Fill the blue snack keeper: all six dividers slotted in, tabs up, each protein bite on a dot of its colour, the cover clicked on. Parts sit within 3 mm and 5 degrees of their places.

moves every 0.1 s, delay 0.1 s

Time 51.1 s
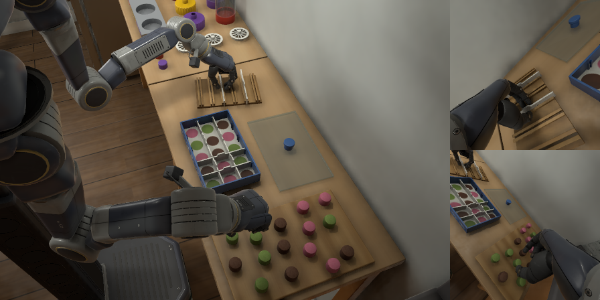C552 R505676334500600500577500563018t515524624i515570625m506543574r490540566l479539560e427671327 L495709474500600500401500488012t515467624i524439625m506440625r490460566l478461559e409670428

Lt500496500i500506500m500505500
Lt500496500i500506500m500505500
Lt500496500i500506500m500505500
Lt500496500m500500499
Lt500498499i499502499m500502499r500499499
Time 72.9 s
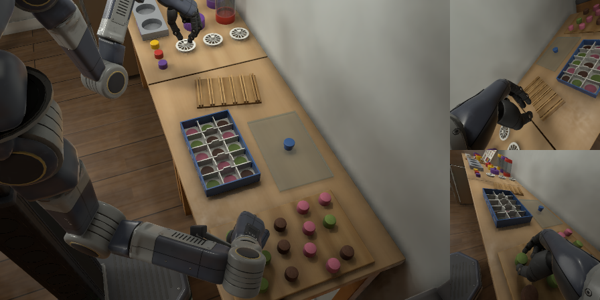C552 R502707343474594521547493588013t515527625i515567626m506543574r490540566l479539560e434671329 L469664476500600500400500506013t515467624i524439626m506439626r490460566l478461559e418668436

Rt500502499i500498499m500500499r500500498l500500499
Rm500500498l500500498
Rt500504499i500496499r500500497
Rm500500498r500501498
R499494500l501500499
R499484500
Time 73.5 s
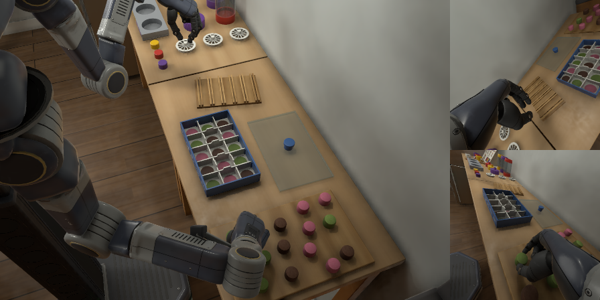C552 R502707343474594521547493588012t515528624i515567625m506543572r490540563l478539558e434671329 L469664476500600500400500506013t515467624i524439626m506439626r490460566l478461559e418668436

R499476502
R498473505
R496475518
R492480536
R489488550
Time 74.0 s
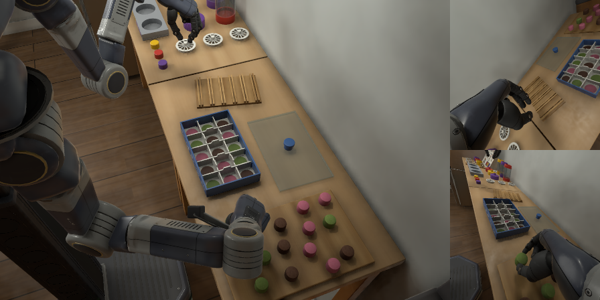C552 R501695349474594521547493588012t515528624i515567625m506543571r490541563l479539557e434671329 L469664476500600500400500506013t515467624i524439626m506439626r490460566l478461559e418668436

R488495556
R487498558
R487499558
R488500558 L499499499
R488500558
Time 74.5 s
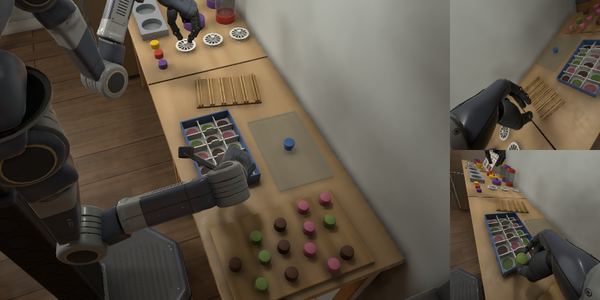C552 R494693380474594521547494588012t515528624i515567625m506543571r490541563l479539557e428671326 L469664476500600500400500506013t515467624i524439626m506439626r490460566l478461559e418668436

R488500558
R488500558
R488499558
R488499558
R489502555
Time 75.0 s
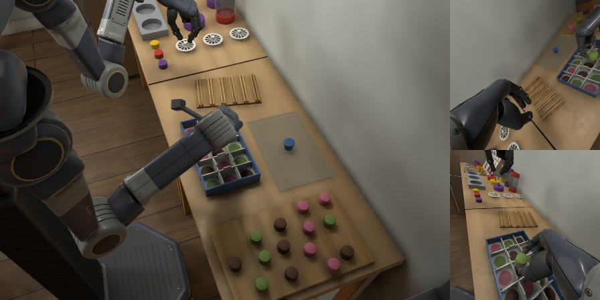C552 R488693412474594521547494588012t515528624i515567625m506543571r490541563l479539557e434671330 L469664476500600500400500506013t515467624i524439626m506439626r490460566l478461559e418668436

R490505551e511495524
R493510538
R496515519
R499514505
hold
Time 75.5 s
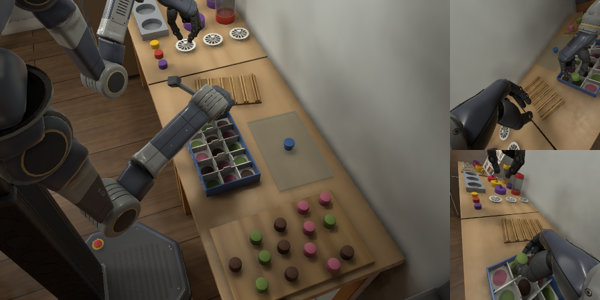C552 R484698433474594521547494588012t515528624i515567625m506543571r490541563l479539557e439669340 L469664476500600500400500506013t515467624i524439626m506439626r490460566l478461559e418668436

hold
hold
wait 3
R500500498
hold
hold
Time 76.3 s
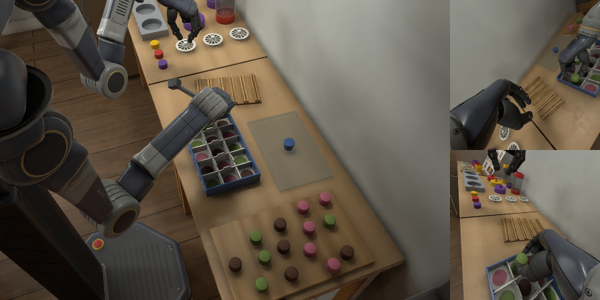C552 R485699433474594521547493588012t515528624i515567625m506543571r490541563l479539557e439669339 L469664476500600500400500506013t515467624i524439626m506439626r490460566l478461559e418668436

hold
R499506499
R499513498
R499518498
R500519498
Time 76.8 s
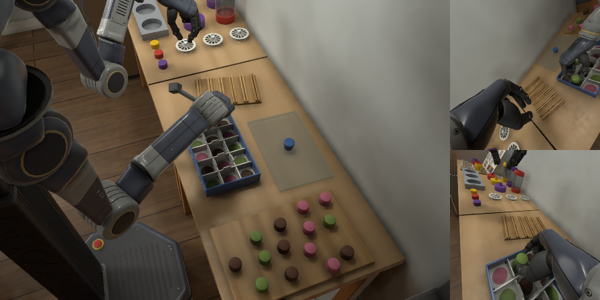C552 R485703432474594521547493588012t515528624i515567625m506543571r490541563l479539557e439669339 L469664476500600500400500506013t515467624i524439626m506439626r490460566l478461559e418668436

R500514499
R499507499
R499502499
hold
hold
R499501499t500502500i500498500
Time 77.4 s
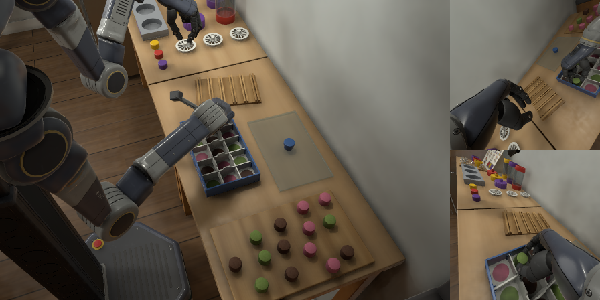C552 R485708432474594521547493588012t515528624i515567625m506543571r490541563l479539557e438669338 L469664476500600500400500506013t515467624i524439626m506439626r490460566l478461559e418668436

R499502499t499500500i500499500
Rt500498500i500501500
Rt500497500i500503500
R499499498
R499496498t499497500i500503500
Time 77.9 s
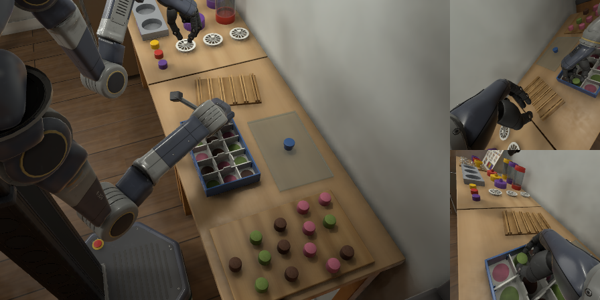C552 R485708432474594522547493588013t516527624i515567625m506543571r490541563l479539557e438669338 L469664476500600500400500506013t515467624i524439626m506439626r490460566l478461559e418668436

R499488498500501500500i500503500
R501479497500503500500t499496500
R506476487500509500500t500497500m500500501r500500501l500500501
R512477474500515500500t500499500i500499500m500500502r500500502
R519484461499521500500i500499500l500500502
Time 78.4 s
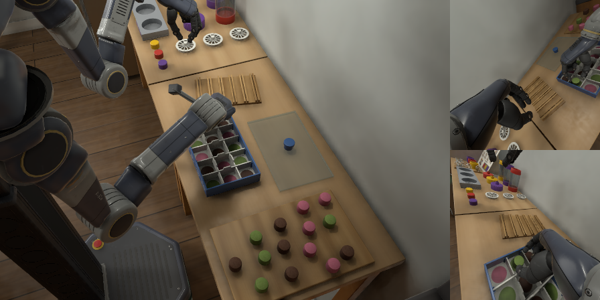C552 R486701430476594523553493584018t515524624i515571625m506543571r490541563l479539557e437669337 L469664476500600500400500506013t515467624i524439626m506439626r490460566l478461559e418668436

R525491454499524500500m500500502r500500502
R527497450500525501500
R527500449500525501500
R527500450499525500500
R526500451499524500500
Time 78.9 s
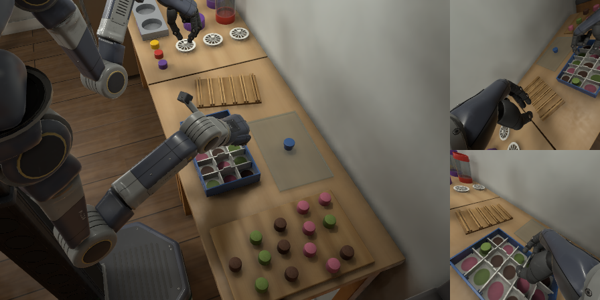C552 R500696406487594531584494553018t515524624i515570625m506543574r490541566l479539559e428671325 L469664476500600500400500506013t515467624i524439626m506439626r490460566l478461559e418668436

R526500450500524501500
R526500450500525501500
R526500451499525500500
R527500451499525500500
R527500451500525500500
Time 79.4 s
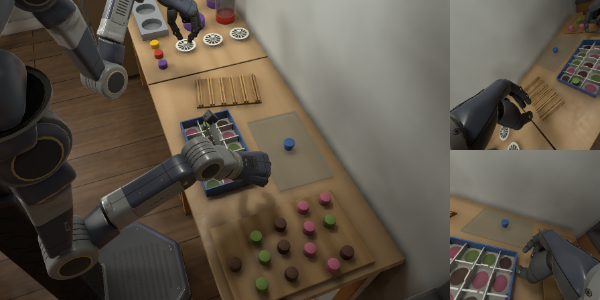C552 R515697379501594533600496509018t515524624i515570625m506543574r490541566l479539559e423670320 L469664476500600500400500506013t515467624i524439626m506439626r490460566l478461559e418668436

R526501452500524500500
R523505456500523500500
R520509462499520500500
R512513475499515500500
R505514487500510500500
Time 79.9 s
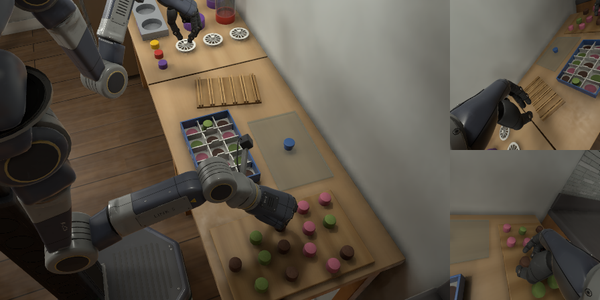C552 R529699354515594530594496466018t515524624i515570625m506543574r490541566l479539559e424670322 L469664476500600500400500506013t515467624i524439626m506439626r490460566l478461559e418668436

R501508496500505500500
R500502499
hold
R499500500
Rt500498500i500502500
R499505500
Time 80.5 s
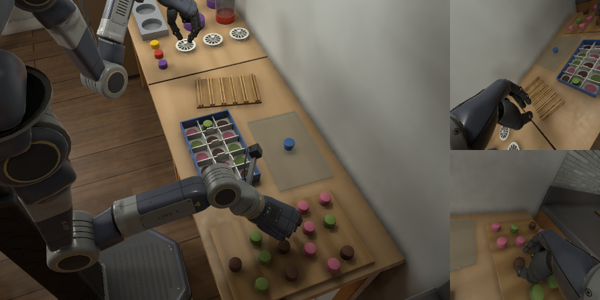C552 R531703350517594528590496457018t515524624i515570625m506543574r490541566l479539559e424670323 L469664476500600500400500506013t515467624i524439626m506439626r490460566l478461559e418668436

R498509500
R498509500
R499507499
R499504499
hold
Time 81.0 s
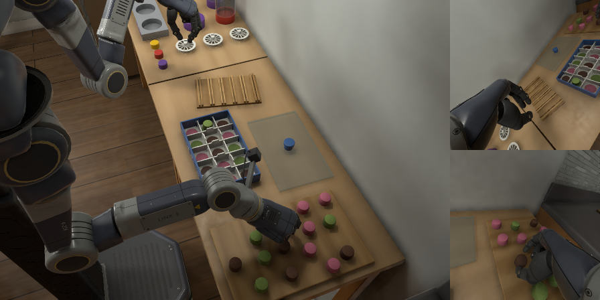C552 R531707351517594528590497457021t515522624i515572625m506543574r490541566l479539559e423670322 L469664476500600500400500506013t515467624i524439626m506439626r490460566l478461559e418668436

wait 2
Rt501504500i500496500
Rt501505500
Rt500505500i499496500
Rt500504500i500495500
Rt500504500i500495500
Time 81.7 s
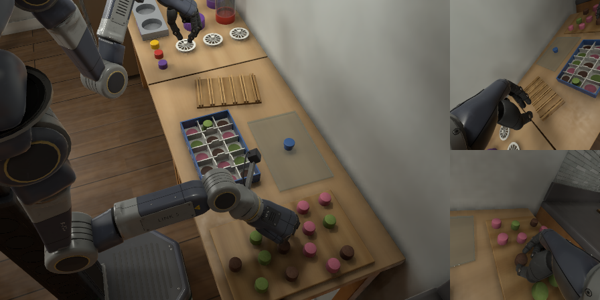C552 R531707351517594528590496457014t515527624i515568625m506543574r490541566l479539559e423670322 L469664476500600500400500506013t515467624i524439626m506439626r490460566l478461559e418668436

Ri500497500
Rt500502499m500500499r500500499
Rm500500498r500500498l500500499
Rl500500498
Rm500500498r500500498
R499498500
R499490500
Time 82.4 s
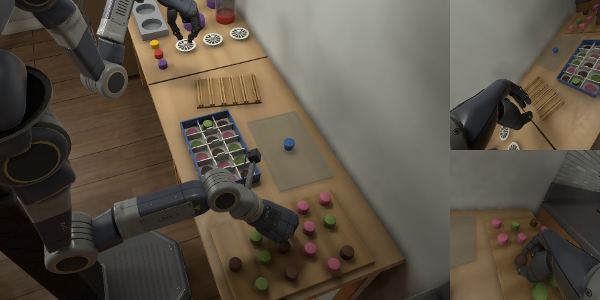C552 R531707351517594528590496457013t515527624i515567626m507543572r490541564l478539558e423670322 L469664476500600500400500506013t515467624i524439626m506439626r490460566l478461559e418668436

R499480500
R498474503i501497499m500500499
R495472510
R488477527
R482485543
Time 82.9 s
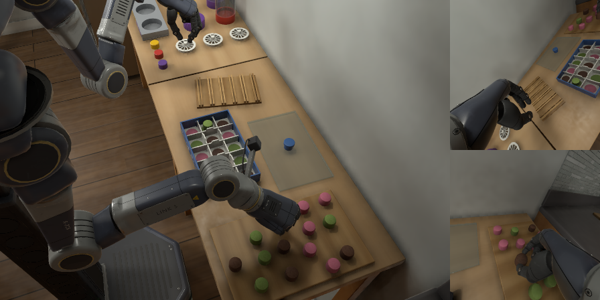C552 R530697353517594528590496457013t515527624i515566625m507543571r490541563l478539557e425670323 L469664476500600500400500506013t515467624i524439626m506439626r490460566l478461559e418668436

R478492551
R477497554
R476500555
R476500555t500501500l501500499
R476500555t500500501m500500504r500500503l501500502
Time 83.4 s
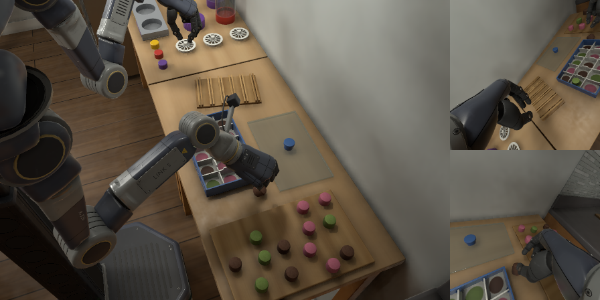C552 R519693380517594528590496457010t515529623i516564625m507543570r490541563l478539557e430671326 L469664476500600500400500506013t515467624i524439626m506439626r490460566l478461559e418668436

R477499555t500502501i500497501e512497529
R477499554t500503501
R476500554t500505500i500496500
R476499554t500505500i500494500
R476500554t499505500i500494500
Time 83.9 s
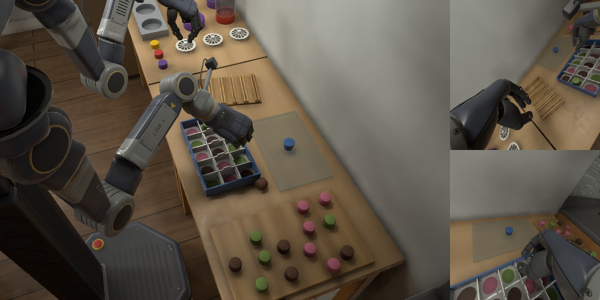C552 R506693411518594528590496457006t515532625i516561626m507543574r490541566l479539559e437669341 L469664476500600500400500506013t515467624i524439626m506439626r490460566l478461559e418668436

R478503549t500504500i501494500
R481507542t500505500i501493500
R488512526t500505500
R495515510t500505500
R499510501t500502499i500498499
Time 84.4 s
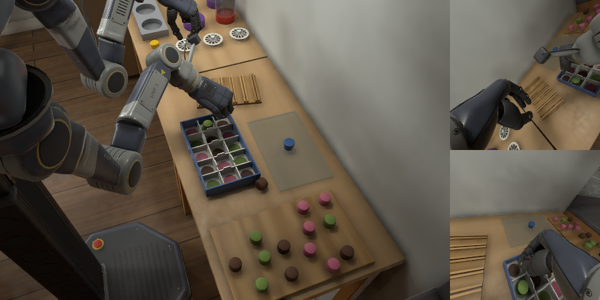C552 R496696436518595527590496457000t515539625i517552626m507543574r490541566l479539559e440662359 L469664476500600500400500506013t515467624i524439626m506439626r490460566l478461559e418668436

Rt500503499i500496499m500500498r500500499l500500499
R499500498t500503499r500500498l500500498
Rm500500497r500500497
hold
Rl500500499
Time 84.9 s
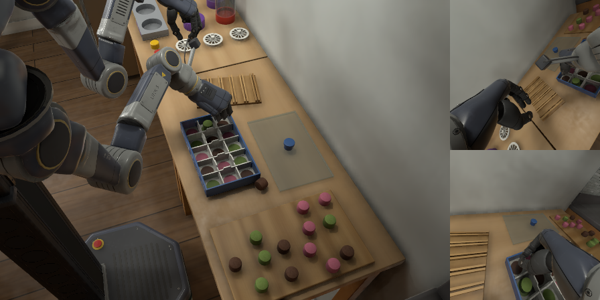C552 R496699436517594528590496457000t515540625i517551626m507543572r490541564l479539558e440662359 L469664476500600500400500506013t515467624i524439626m506439626r490460566l478461559e418668436

R502495495499497501500t500502499i500499499
R505488489498492501500t500493500i499508501m500500501r500500501l500500501
R511486477496485502500t500483500i498519501m500500503r500500502l500500502
R518490463494478502500t500481500i498522501
R523495454493474502500i499516499r500500502
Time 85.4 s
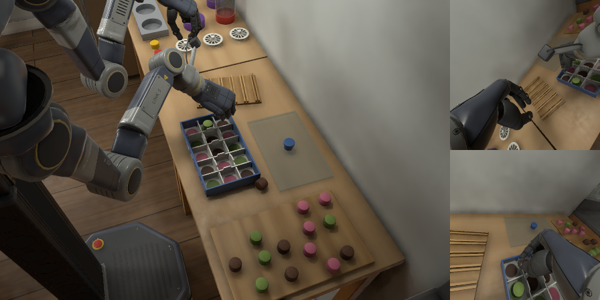C552 R498695432512596526595497469003t515533625i516559626m507543572r490540564l478539558e440664353 L469664476500600500400500506013t515467624i524439626m506439626r490460566l478461559e418668436

R524498450493472502500l501500501
R524499449492471500500
R524499449492471499500
R524500449492471499500
R524502449491471498500
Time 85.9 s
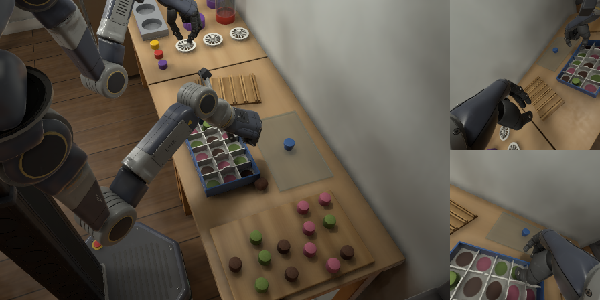C552 R511694405498599515598499521024t515520624i515575625m507543574r490540566l479539559e437670335 L469664476500600500400500506013t515467624i524439626m506439626r490460566l478461559e418668436

R521509454492472496500
R517519462493474496500
R511523475495480497500
R504521489498490498500
R500515497499497499500
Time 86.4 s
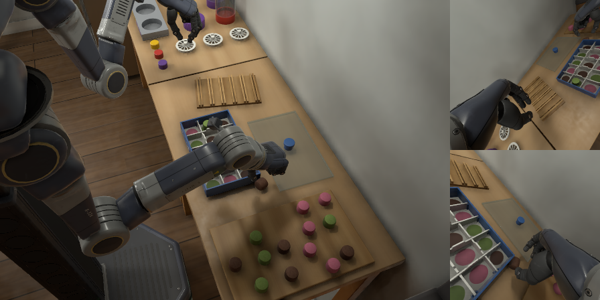C552 R521701382499600501577500564025t515519624i515575625m507543574r490540566l479539559e436670330 L469664476500600500400500506013t515467624i524439626m506439626r490460566l478461559e418668436

hold
R498501500
hold
hold
R500507501
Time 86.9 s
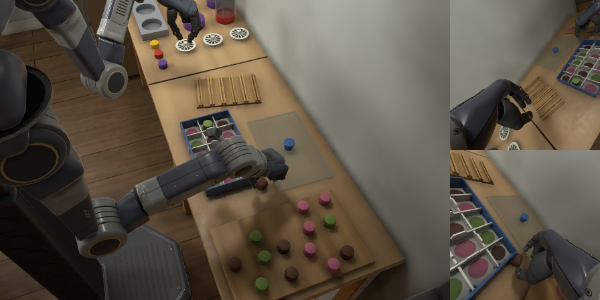C552 R521705382500600500575500566025t515519624i515575625m507543574r490540566l479539559e435670330 L469664476500600500400500506013t515467624i524439626m506439626r490460566l478461559e418668436

R501514502
R500515501
R499513500
R499508499
hold
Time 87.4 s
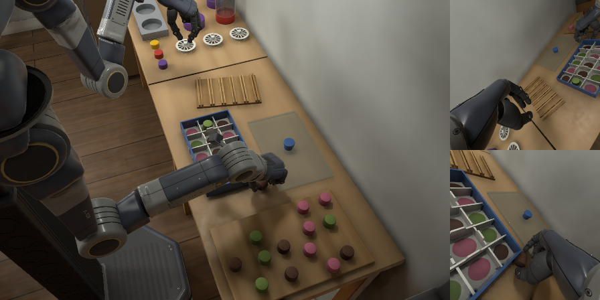C552 R522711382500600500575500566025t515519624i515575625m507543574r490540566l479539559e435670329 L469664476500600500400500506013t515467624i524439626m506439626r490460566l478461559e418668436

hold
hold
Rt500506500i500495500
hold
Rt500506500i500495500
Rt500505500i500495500
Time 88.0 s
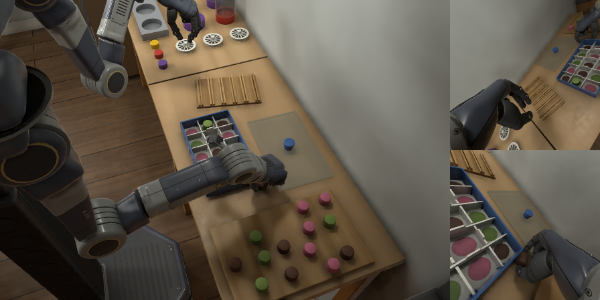C552 R522712382500600500575500566018t515524625i515571625m507543574r490540566l479539559e435670329 L469664476500600500400500506013t515467624i524439626m506439626r490460566l478461559e418668436

Rt500504500i500495500
Rt500505500i500495500
Rt500502499i500497499
Rt501506498i501494498m500500498r500500498l500500498
Rm500500497r500500497
Rt501507499i501494499m500500497l500500497
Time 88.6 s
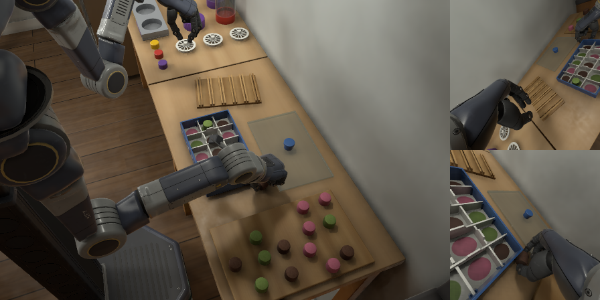C552 R522712382500600500575500566013t515527624i515567625m507543574r490540566l479539559e435670329 L469664476500600500400500506013t515467624i524439626m506439626r490460566l478461559e418668436

R499498499m500500497r500500497
R500496497m500500497r500500497l500500498
R501494493500497500500t500506499m500500497r500500497l500500498
R501492489500491500500
R501493487500483500500m500501498r500501498l500501498
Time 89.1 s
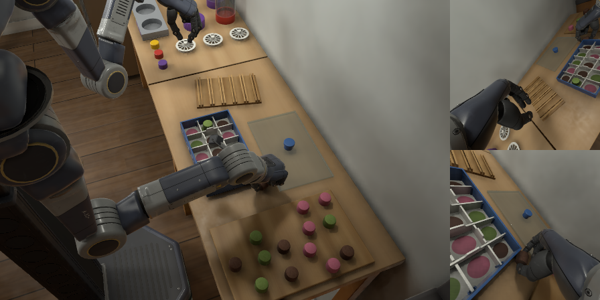C552 R522711381500600500574500567012t515528625i515567625m507543569r490540561l479540555e435670329 L469664476500600500400500506013t515467624i524439626m506439626r490460566l478461559e418668436

R499496486500476500500
R498497486500471500500
R497498487500469500500
R496500489500468500500
R495501491500467500500
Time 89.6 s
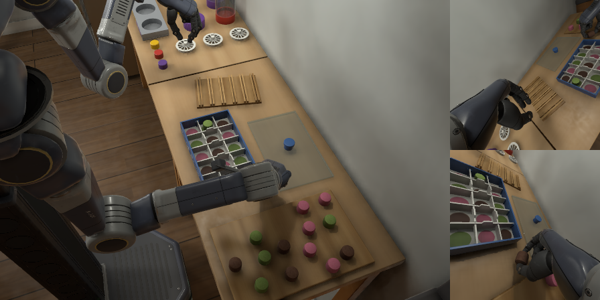C552 R522709374500600500537500593013t515528625i515567625m507544567r490541559l478540553e442669331 L469664476500600500400500506013t515467624i524439626m506439626r490460566l478461559e418668436

R495502493500468500500
R495504495500471500500
R496505496500476501500
R497505498500483500500
R498504499500490500500
